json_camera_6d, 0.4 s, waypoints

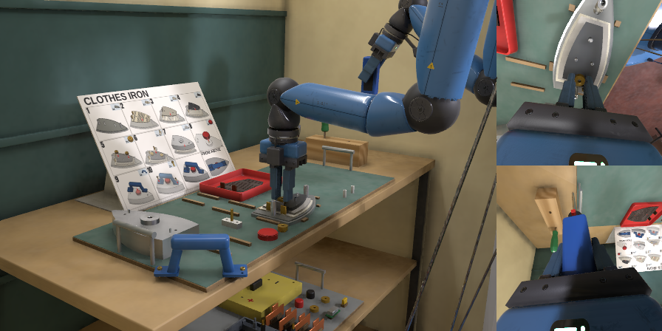R 339 -256 1512, -46 78 44, -44 23 -87, 46. L 76 65 1191, -1 97 25, 84 14 -52, 19. Base. Camera 427, 1 -97 -26
{"right": {"position": [0.339, -0.256, 1.512], "rotation": [0.772, 0.589, -0.241, -0.444, 0.228, -0.866], "gripper": 0.046}, "left": {"position": [0.076, 0.065, 1.191], "rotation": [0.535, -0.212, 0.818, 0.845, 0.140, -0.517], "gripper": 0.019}, "base": [0.000, 0.000, 0.000]}

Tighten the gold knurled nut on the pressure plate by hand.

{"right": {"position": [0.340, -0.257, 1.512], "rotation": [0.772, 0.589, -0.240, -0.444, 0.229, -0.866], "gripper": 0.036}, "left": {"position": [0.076, 0.064, 1.191], "rotation": [0.986, -0.035, 0.164, 0.168, 0.251, -0.953], "gripper": 0.000}, "base": [0.000, 0.000, 0.000]}
